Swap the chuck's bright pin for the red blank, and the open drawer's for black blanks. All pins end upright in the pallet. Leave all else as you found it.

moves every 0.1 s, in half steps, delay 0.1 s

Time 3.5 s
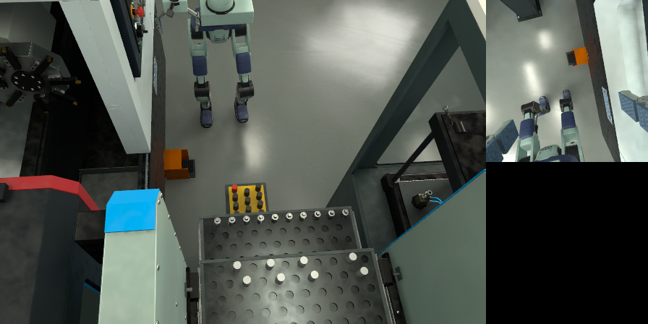C562 R446819582500600500401500489138e483737659

B516531500
B516533500
B516533500
B515531500
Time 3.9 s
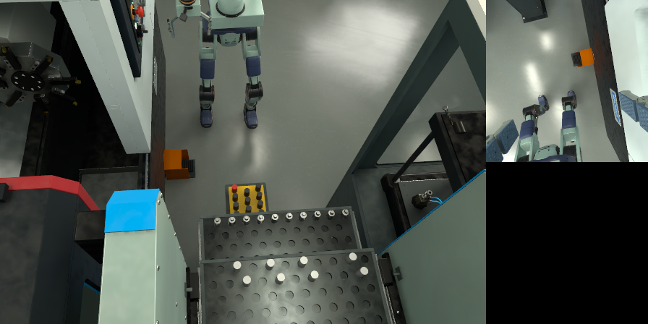C562 R460819576500600500401500489138e497737654

B514527500
B511521500
B507514500
B503507500
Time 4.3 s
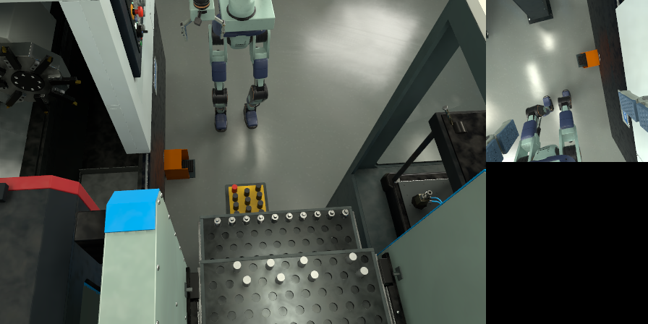C562 R473819572499600500401499489138e510737649

B503502500
B508500500
B517499500
B526500501
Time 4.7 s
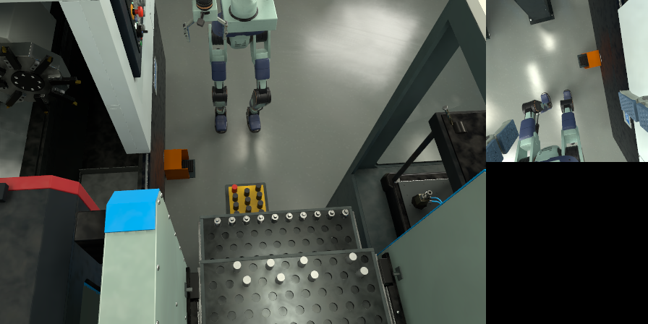C562 R474819570499600500401499489138e512737647

B534500501
B541500501
B547500501
B553501501
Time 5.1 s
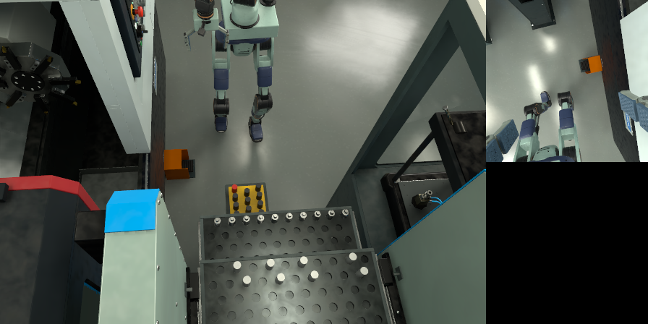C562 R476819556500600500401499489138e513737633

B559501501
B564500501
B567500501
B570500501
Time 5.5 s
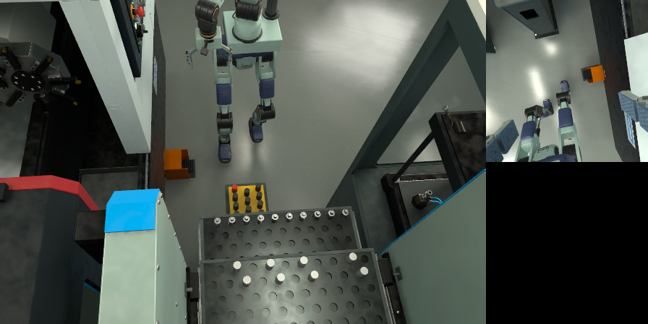C562 R480819531499600500401499489138e516737609

B569500501
B571500501
B570500501
B568500501
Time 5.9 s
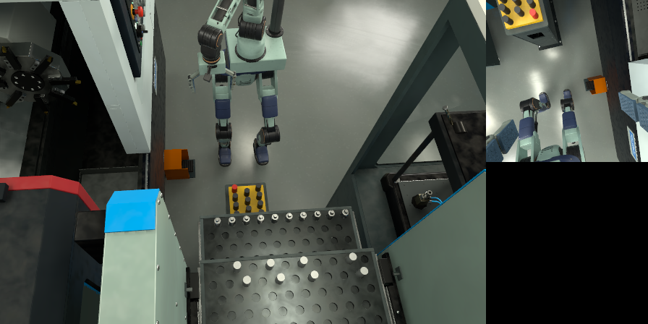C562 R483819500499600500401500488138e520737578

B565500501
B562500501
B556500501
B551500501
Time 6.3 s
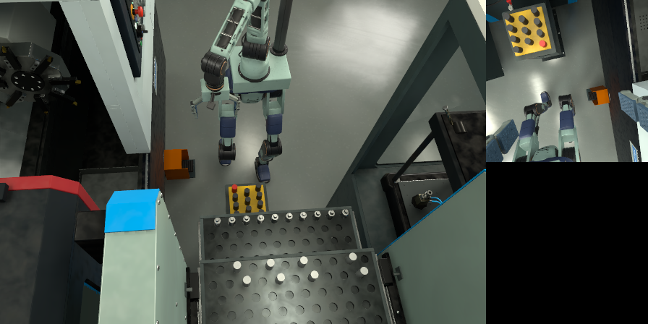C562 R487819471499600500401499488138e524737550

B545500500
B537500500
B530500501
B522500501
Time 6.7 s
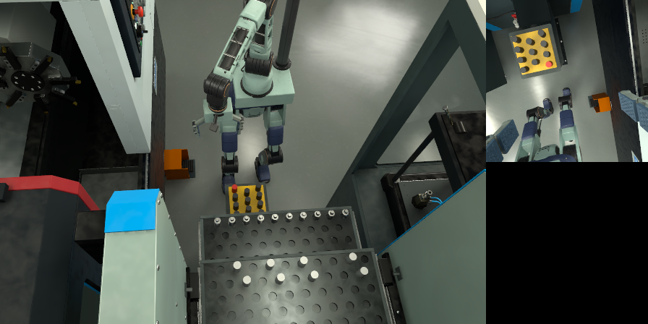C562 R490819451499600501401500488138e526737530

B513500500
hold
hold
hold
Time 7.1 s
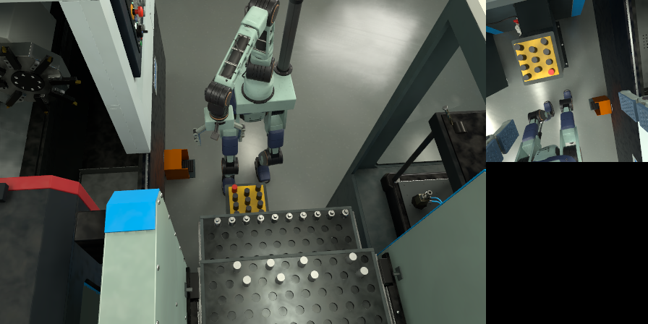C562 R491819445499600500401500488138e527737523

hold
hold
R510512499498500501494
R521526499496500499483
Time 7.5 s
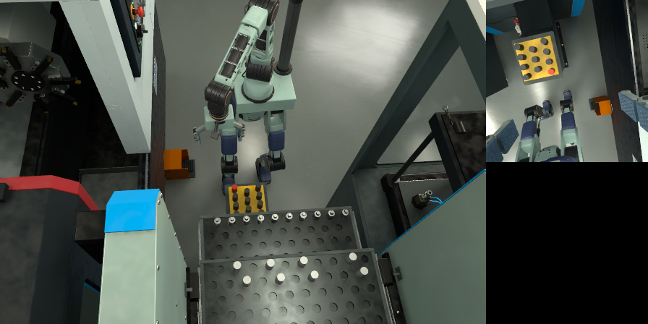C562 R491819445499600500401500488138e527737524

R532542501496502499500
R540554501493502498478
R548566498491502499500
R554574496489502500477
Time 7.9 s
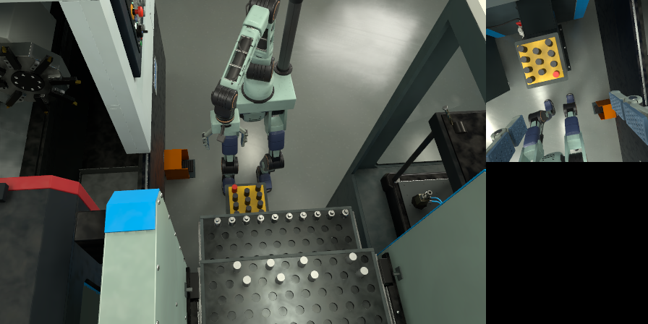C562 R497827445500600497401500489115e528737526

R556576497489502500500
R556572497489502500477
R559574498489502498500
R557574499489502498477
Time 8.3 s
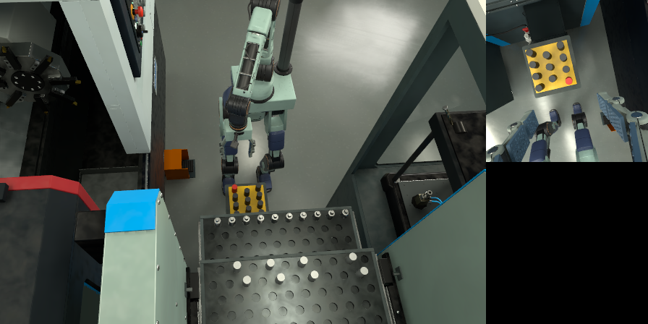C562 R509844445500599489400499490087e529736528

R555572500489502500500
R554570498489502500477
R556572497490500497500
R554574498490500497482
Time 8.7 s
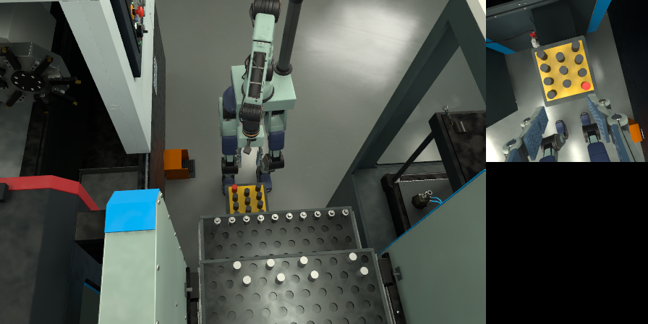C562 R521860445500598481400499492058e530737524

R548578498491502499500
R540582501491502499500
R524588502
R509588501
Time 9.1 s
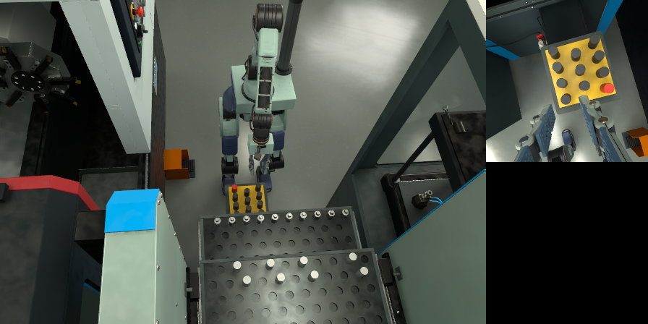C562 R532877444501597475400499493040e532739513

R500572500
R498558501
R500538500
R500522500
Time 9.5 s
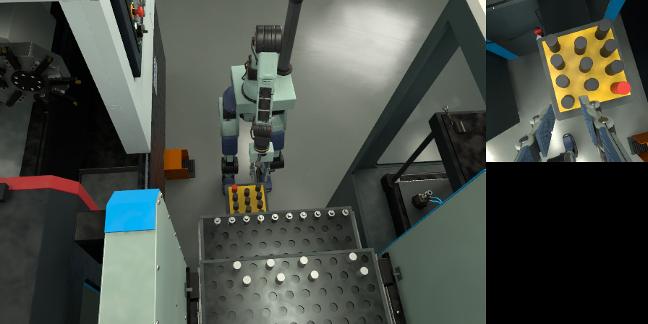C562 R533894445501597474400499493040e531746496

R500510500
hold
R500500500
hold
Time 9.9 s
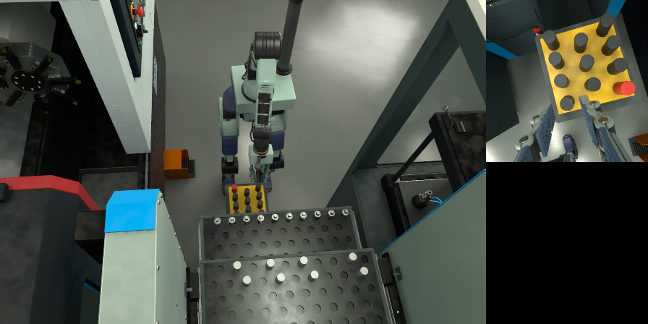C562 R533897444501597474400500493040e530748493

hold
R501508497
R501518497
R502530495
R502536493
R502542493
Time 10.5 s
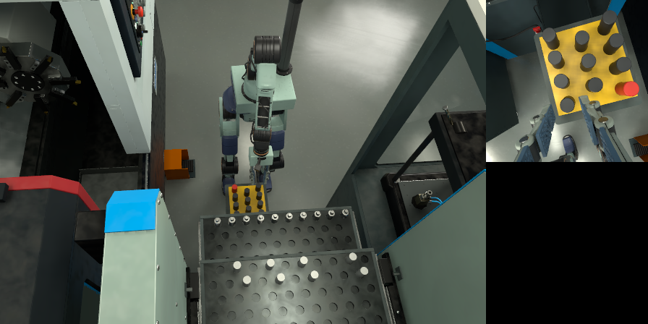C562 R533900444501597474400500493040e530750489

R502544495
R502540499
R501532502
R500518500
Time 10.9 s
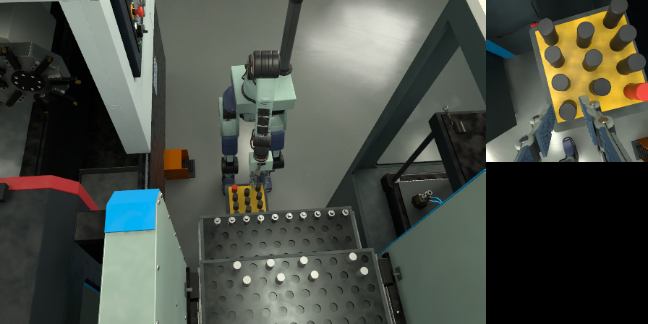C562 R534910443501597474400500493040e529757480

R500510500
R500504500
hold
hold
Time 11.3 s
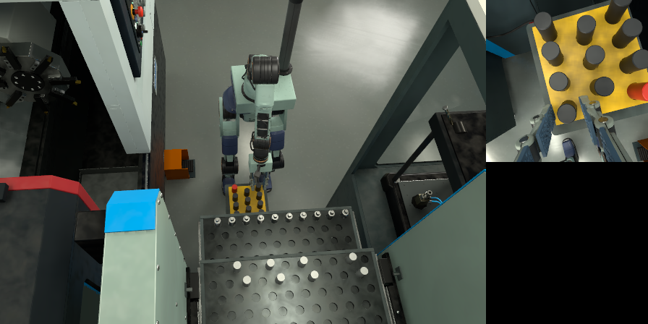C562 R534912443501597474400500493040e529759477

hold
R500500500500500500474
hold
hold
hold
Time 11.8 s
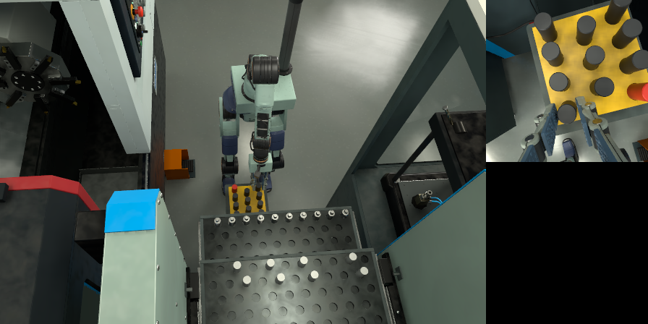C562 R534912443501597474400500493025e529759477

hold
hold
hold
hold
R501490502
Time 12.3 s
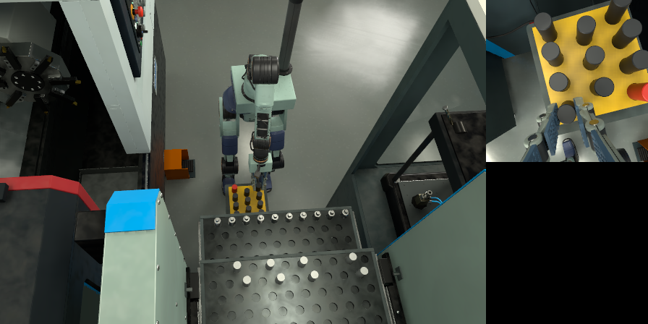C562 R534912443501597474400500493024e529759477

R501478502
R500464500
R499454498
R502440499
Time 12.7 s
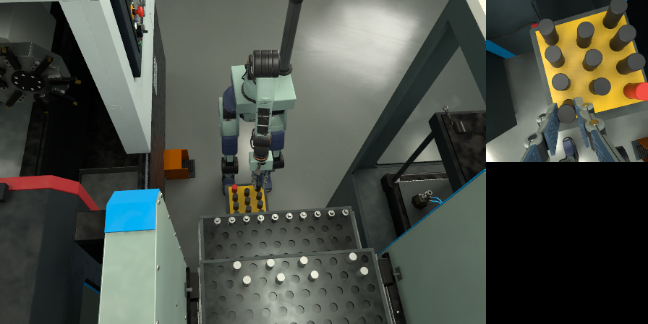C562 R534907443501597474400500493024e529756481

R502430499
R499418496
R492412490
R484410478
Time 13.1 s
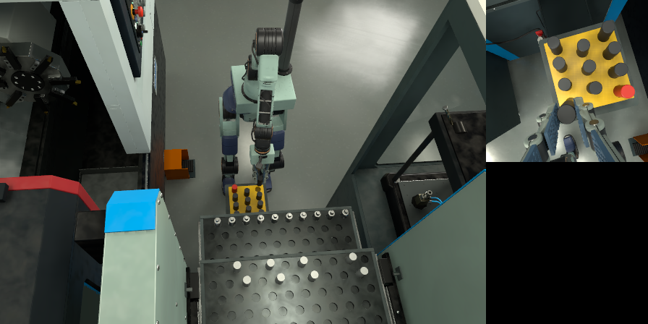C562 R534891442501597474400500493024e532746496

R480414467
R473414454
R470418451
R470420451
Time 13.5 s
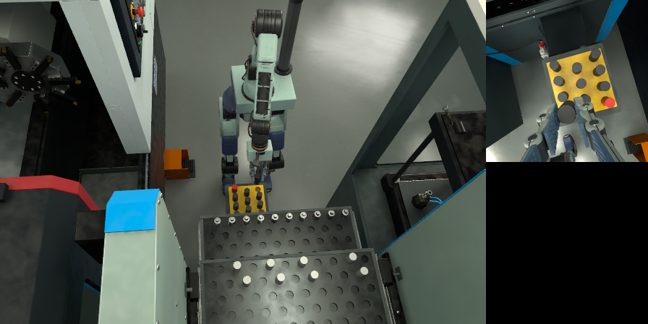C562 R529872435502597475400500493024e531740510

R472420450500500500500
R472420450
R469418447
R467418448
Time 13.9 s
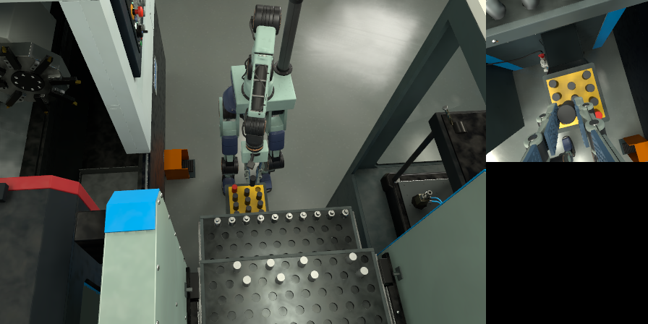C562 R522854424502597475400500493024e530739513

R467418448
R468422450
R467424448
R467434444
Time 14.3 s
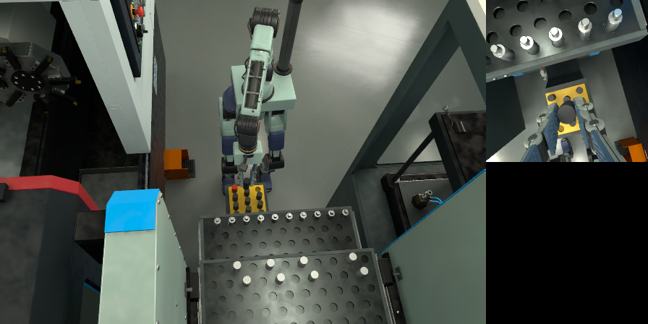C562 R515837413502597475400500493024e529740511

R467442435
R465456430
R465468425
R467480418
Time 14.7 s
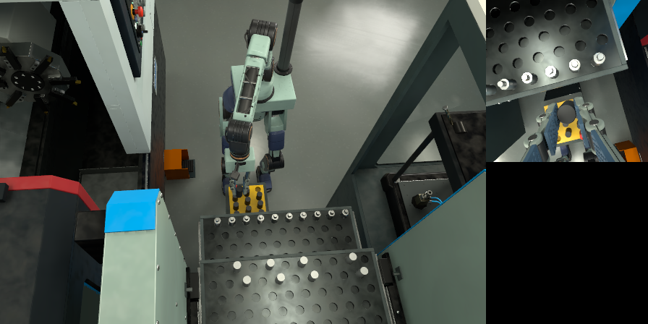C562 R508825398502597476400500493024e526744501

R468488414
R468494408
R470498409
R475510424
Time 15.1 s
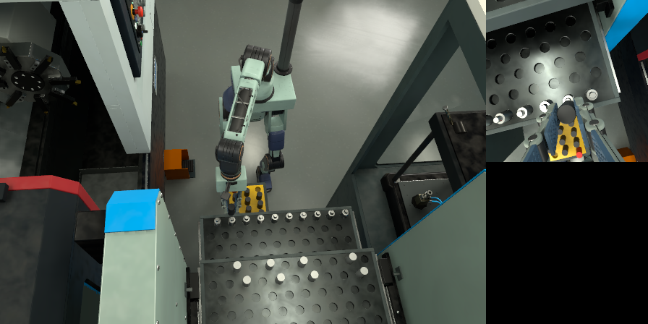C562 R501823379502597476400500493024e522755483

R481522445
R489532468
R497540484
R501538496
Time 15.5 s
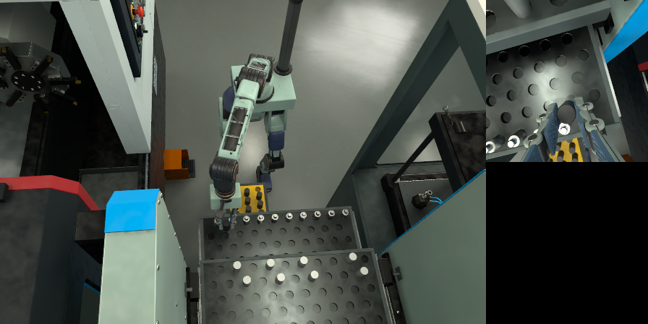C562 R498829369502597475400500493024e518767470

R500534500
R498522501
R498512501
hold
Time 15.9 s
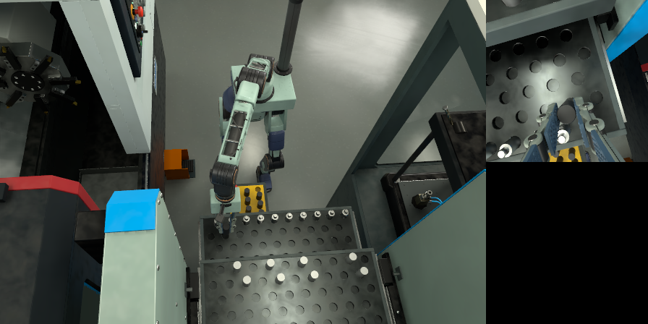C562 R498836368502597475400500493024e518767470

R501500502
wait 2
R500498500
hold
R500502500
R498506501
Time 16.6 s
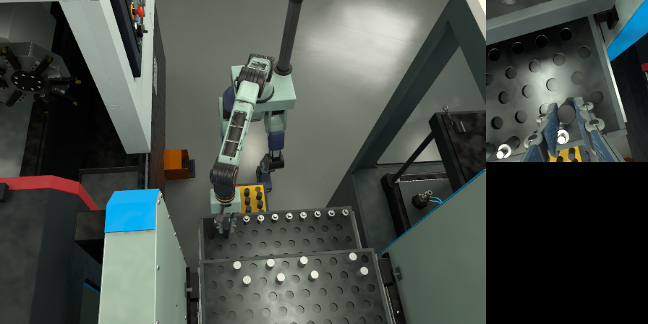C562 R498837369502597475400500493024e518767470

R498510501
R498510501
R498510501
R498510501
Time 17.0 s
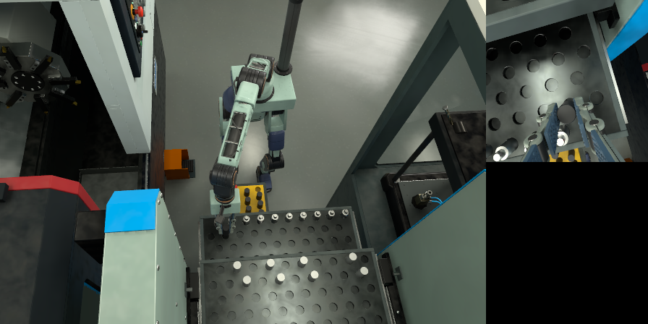C562 R497839369502597475400500493024e518767470

R497512499
R499510498
R500510500
R501510502
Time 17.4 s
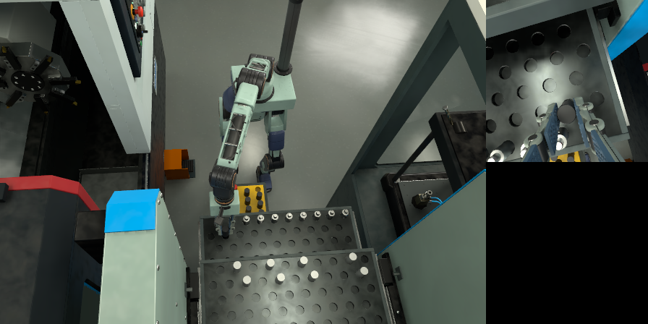C562 R497841368502597475400500493024e518768470

R501510502
R501508502
R501510502
R500510500
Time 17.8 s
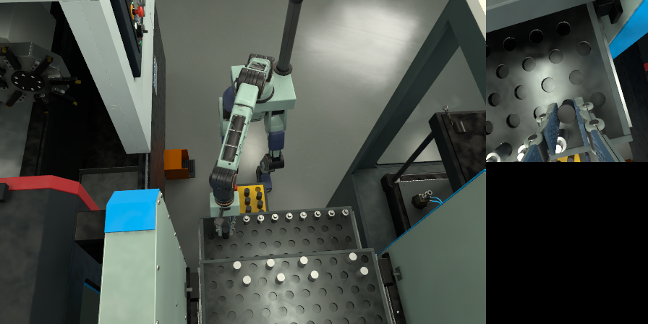C562 R497844369502597475400500493024e518768470

R500510500
R500508500
R500508500
R500508500
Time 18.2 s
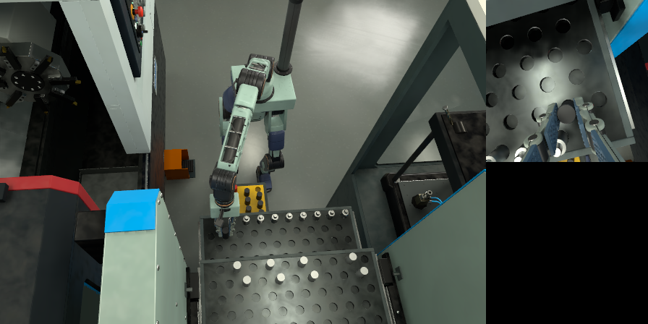C562 R497846368502597475400500493024e518768470

R500508500
R500506500
R500506500
R500504500
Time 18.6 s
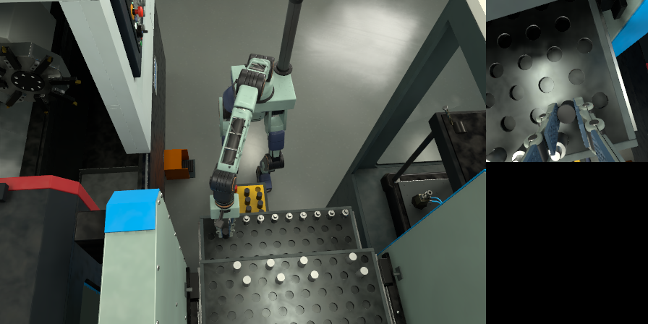C562 R497848368502597475400500493024e518769469

R500504500
hold
R500504500
R500506500
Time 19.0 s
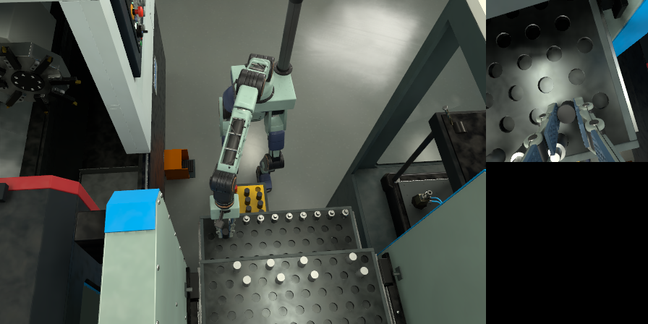C562 R497849368502597474400500493024e517769469

hold
R500500500
hold
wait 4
R500500500500500500516
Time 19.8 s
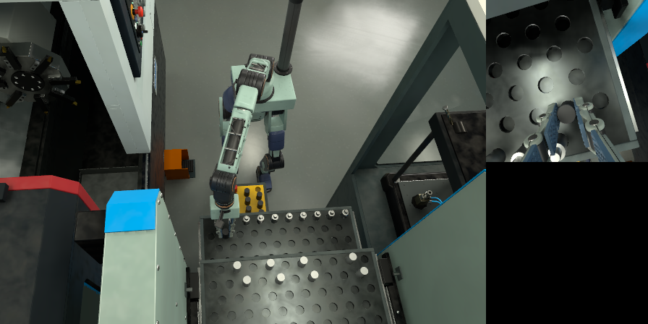C562 R497849368502597475400500493024e517769469

hold
hold
hold
hold
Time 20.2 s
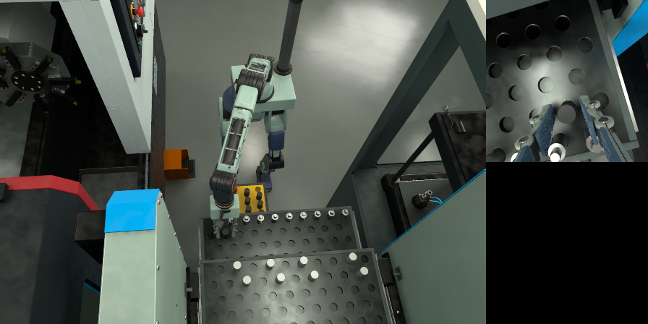C562 R497849368502597475400500493040e517769469

hold
R500496500
R500484500e500484500
R500470500e500468500
R500462500e500460500
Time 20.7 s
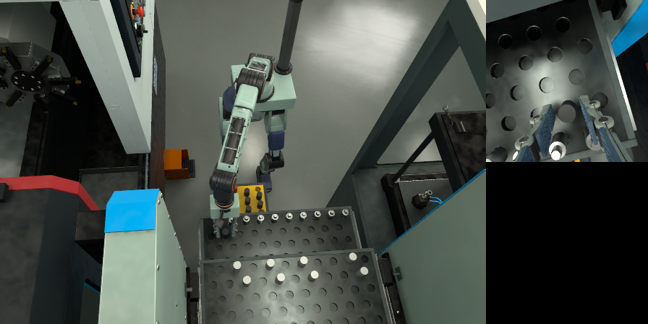C562 R497847368502597475400500493040e517768469

R501468502e500466500
R500484500
hold
hold
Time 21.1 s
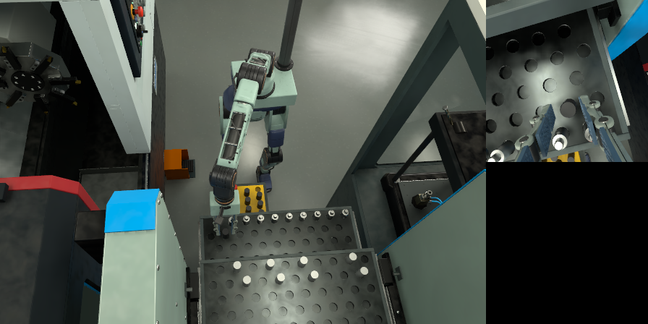C562 R497841368502597475400500493040e518761469

hold
R501486502
R499472504
R493460509496506501500
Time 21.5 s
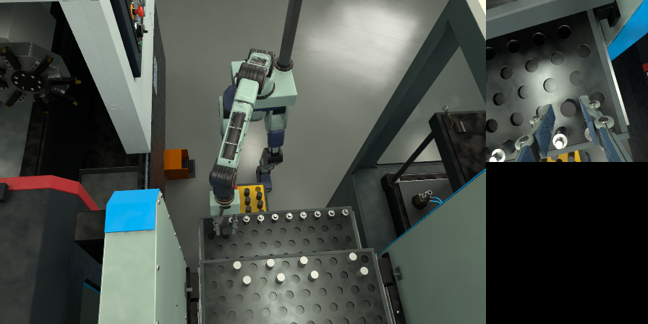C562 R497839368502597474400500493040e518761469

R484458514494514502500
R472468523494522500500
R461484527492528501500
R450498532492530501500
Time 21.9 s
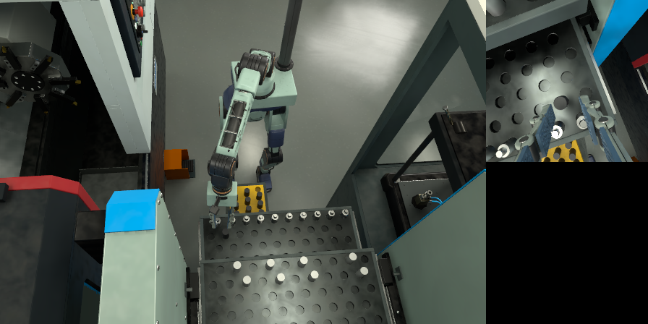C562 R493832372498595470400499505040e518755475

R447504538492532501500
R446506538491534499500
R446506534491532499500
R444506533489532500500
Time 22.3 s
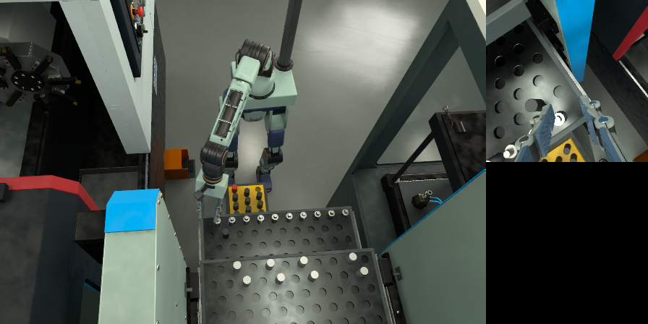C562 R481833380490593465404501530040e519748482

R445506532489532500500
R445504536487532500500
R445504536487530500500
R445506536487530500500
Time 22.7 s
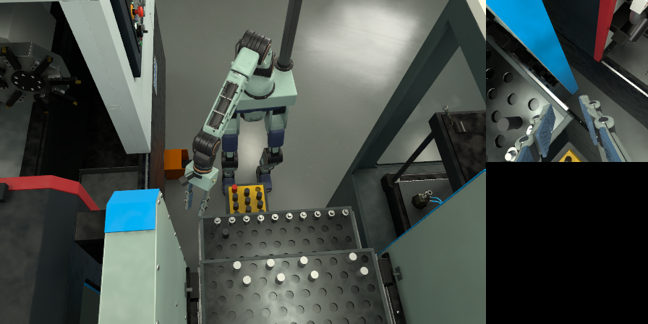C562 R470834387482590460414505551040e519744488

R442508533487532498500
R443508531484530497500
R440508529484530497500
R440508529485530499500
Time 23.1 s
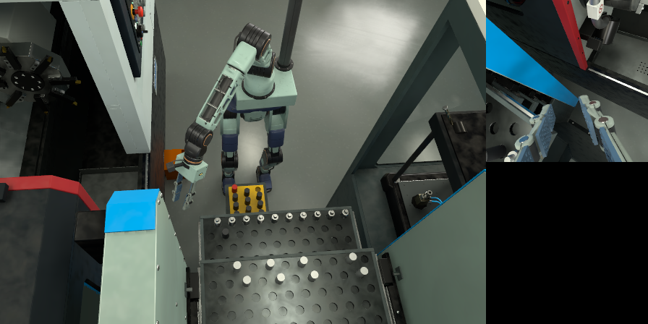C562 R457836394473585455428513568040e519742492

R440510528483528500500
R437512526482528498500
R435512525482528496500
R437514520480528497500
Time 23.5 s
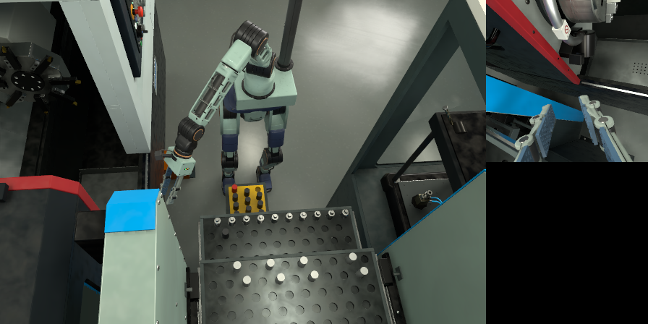C562 R444838400465580451445525580040e516741494

R439516519479526495500
R435516521479526495500
R435516519479524495500
R435518514477524495500
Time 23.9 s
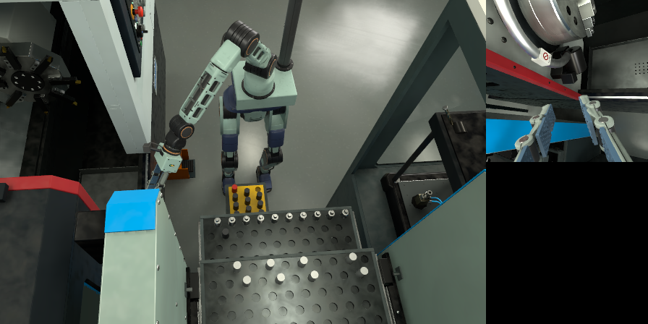C562 R430842404458574447463539584040e509742495

R434518512476524493500
R435520514475522494500
R431520516475522494500
R431520516474522492500
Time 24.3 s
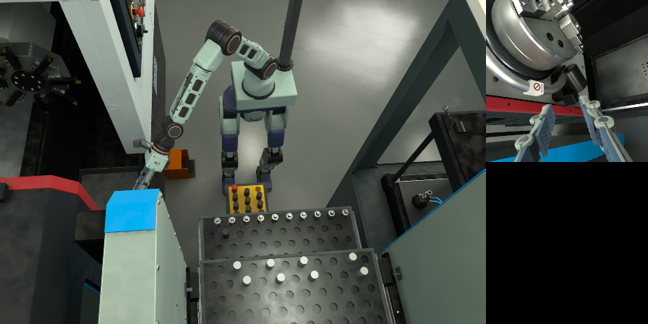C562 R416847406451566443480555581040e494746499

R436518512472518493500
R437518514472518493500
R437516514472518493500
R445514507472514493500
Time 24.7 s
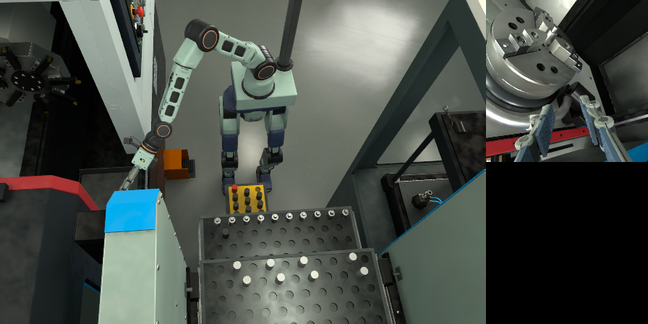C562 R401850409446557439496571570040e476754509

R451512506476510493500
R458510508482510496500
R468506505484508497500
R482506502
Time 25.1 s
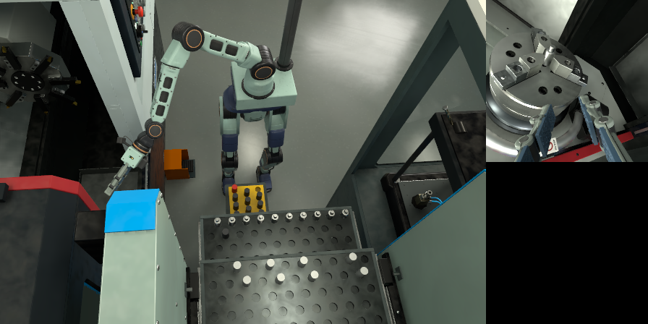C562 R391853410443550435505581558040e463764518

R488504502496502499500
hold
hold
hold
R492504503496500499500
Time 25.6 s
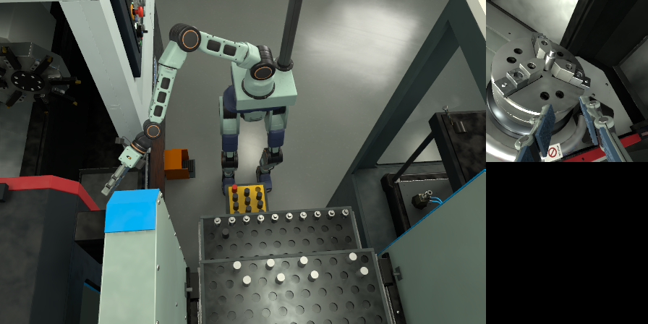C562 R389853410442548434506583555040e459767520

R484506503490502497500
R475508502488504496500
R471508502486506496500
R463510503480508497500
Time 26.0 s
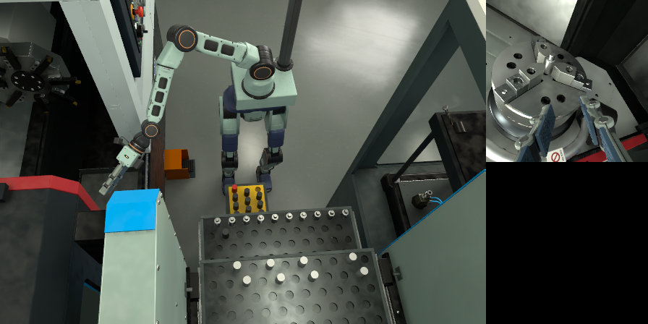C562 R386854411442545433509586550040e456772523

R453512506475508496500
R447514506473506495500
R446514502471506495500
R445514500470506498500
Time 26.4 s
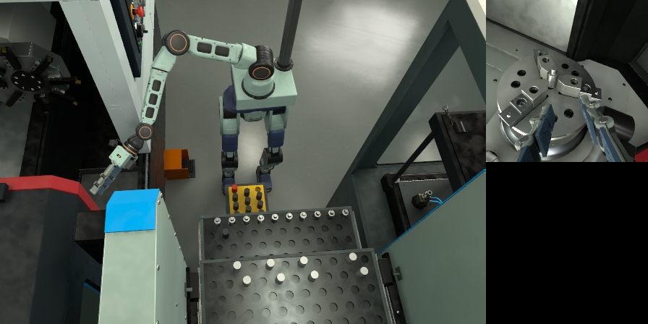C562 R376857411439536429515593535040e448787530

R450512496470504498500
R454512497472504499500
R461510499477502500500
R471508497481502500500
